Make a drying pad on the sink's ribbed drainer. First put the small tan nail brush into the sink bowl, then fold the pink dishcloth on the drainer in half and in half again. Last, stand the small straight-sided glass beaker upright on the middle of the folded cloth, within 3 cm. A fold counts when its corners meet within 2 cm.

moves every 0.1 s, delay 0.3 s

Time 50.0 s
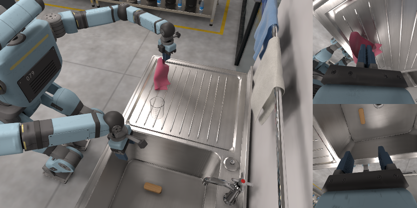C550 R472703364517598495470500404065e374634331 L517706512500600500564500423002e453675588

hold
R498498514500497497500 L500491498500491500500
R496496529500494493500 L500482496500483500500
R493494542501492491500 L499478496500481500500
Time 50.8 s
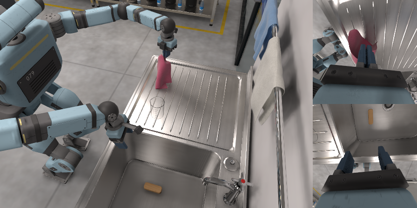C550 R470701378528596498480503402065e373632332 L516698510500600500581500441002e454673586

R495495562501488487500e513490517 L499479495500481500500
R497497562501488487500e517491521 L499480495500481500500
R499497563502488486500e520494524 L499480495500480500500e501487495
R501498563502488486500e523498526 L499480496499480500500e500481496
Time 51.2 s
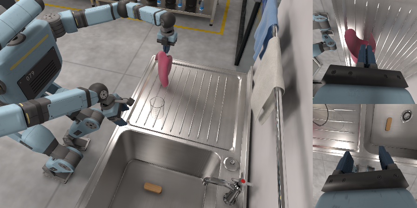C550 R467698405547588505499507400068e375626337 L516689508500600500595500468002e455669584

R502500562501488486500e526503528 L499480496499481500500e498477497
R505501563501488486500e529509529 L499480495500481500500e499480495
R507501561502489486503e530514529 L498480495500480500500e500486493
R508502556502490487500e528518527 L498480495500480500500e500486494
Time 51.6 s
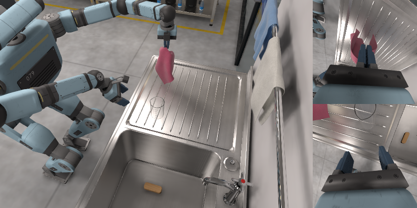C550 R467697433563576517519506402068e384623348 L516680506500600500600500498002e455662582

R508503549501491489500e525519525 L499480495500481500500e498479494
R507502538501493491500e519517520 L499481495500482500500e498480494
R506501526501495493500e513513514 L498482495500483500500
R503501513500497496500e507508506 L499489497500490500500
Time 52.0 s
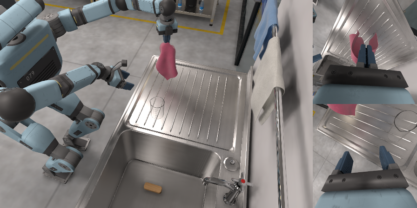C550 R469698460573562530536503407071e397628361 L515671504500600500596500528002e455655579

L500497499500497500500
hold
R501500499
R501500500
